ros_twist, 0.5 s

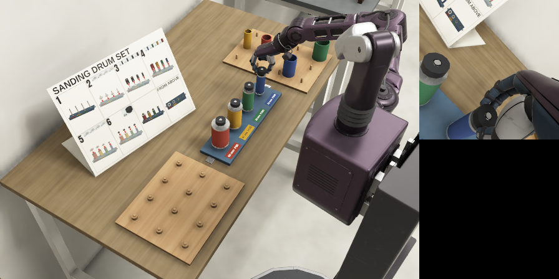R 504 -358 117, 0 1 -100, 95 31 0, 23, tips 8 22 104, 20 57 105, 6 59 105, -8 34 50, -18 33 45. Base. Camera -154 659 1107, 44 -50 -74, -75 -66 0

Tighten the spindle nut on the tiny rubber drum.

twist: {linear: {x: 0.000, y: 0.000, z: 0.000}, angular: {x: 0.00, y: 0.00, z: -0.22}}
gripper: {position: 0.007}
thumb: {thumb_x: 0.007, thumb_y: 0.001, thumb_z: -0.001}
index: {index_x: 0.000, index_y: 0.000, index_z: 0.000}
middle: {middle_x: 0.000, middle_y: 0.000, middle_z: 0.000}
ring: {ring_x: -0.001, ring_y: 0.001, ring_z: -0.004}
little: {little_x: -0.001, little_y: 0.002, little_z: -0.002}
cmd_vel: {linear: {x: 0.000, y: 0.000}, angular: {z: 0.000}}
